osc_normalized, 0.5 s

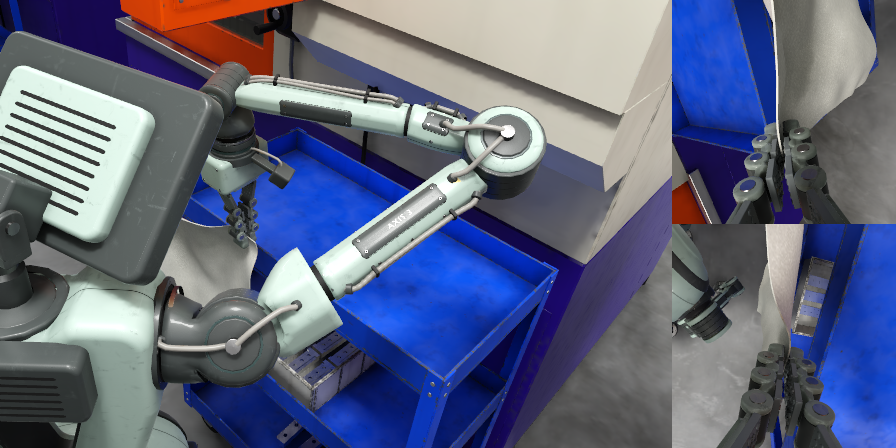R 359 -200 878, 10 -9 -99, 70 -70 14, 2. L 514 -25 852, 42 -42 -81, -57 57 -59, 2. Camera -370 -254 1450, 80 -9 -60, -4 -99 10

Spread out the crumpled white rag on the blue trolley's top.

[0.000, 0.000, 0.000, 0.000, 0.000, 0.000, 0.91, 0.000, 0.000, 0.000, 0.000, 0.000, 0.000, 0.99]
